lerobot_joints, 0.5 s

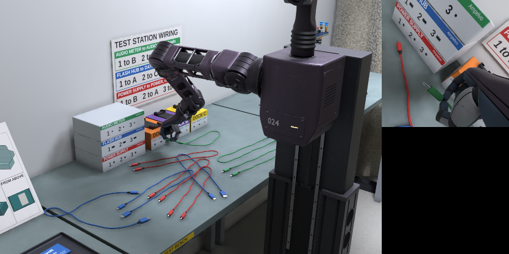R joints -31 94 -102 96 -49 -63 -134, -82 -583 907, 1 0 -100, 28 -96 0, 0, tips 15 32 90, 16 46 92, 5 38 53, -9 36 47, -18 35 43. Torso joints 771. Base. Camera 1200 553 1642, -72 -58 -37, -63 78 1
{"j1.pos": -31.4, "j2.pos": 93.7, "j3.pos": -101.7, "j4.pos": 95.8, "j5.pos": -49.0, "j6.pos": -63.4, "j7.pos": -133.7, "grip.pos": 0, "thumb_x.pos": 14.5, "thumb_y.pos": 31.7, "thumb_z.pos": 90.5, "index_x.pos": 16.1, "index_y.pos": 45.7, "index_z.pos": 91.6, "middle_x.pos": 5.0, "middle_y.pos": 37.8, "middle_z.pos": 53.3, "ring_x.pos": -8.8, "ring_y.pos": 35.8, "ring_z.pos": 47.0, "little_x.pos": -18.3, "little_y.pos": 34.9, "little_z.pos": 42.8, "t1.pos": 771.1, "forward.pos": 0.0, "left.pos": 0.0, "turn_left.pos": 0.0}

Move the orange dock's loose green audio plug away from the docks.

{"j1.pos": -31.3, "j2.pos": 93.9, "j3.pos": -101.5, "j4.pos": 96.2, "j5.pos": -48.8, "j6.pos": -63.3, "j7.pos": -134.0, "grip.pos": 0, "thumb_x.pos": 15.7, "thumb_y.pos": 36.3, "thumb_z.pos": 88.1, "index_x.pos": 16.7, "index_y.pos": 41.2, "index_z.pos": 89.2, "middle_x.pos": 5.0, "middle_y.pos": 37.8, "middle_z.pos": 53.4, "ring_x.pos": -9.0, "ring_y.pos": 36.0, "ring_z.pos": 46.7, "little_x.pos": -17.9, "little_y.pos": 34.9, "little_z.pos": 42.8, "t1.pos": 771.1, "forward.pos": 74.4, "left.pos": 20.8, "turn_left.pos": 0.0}
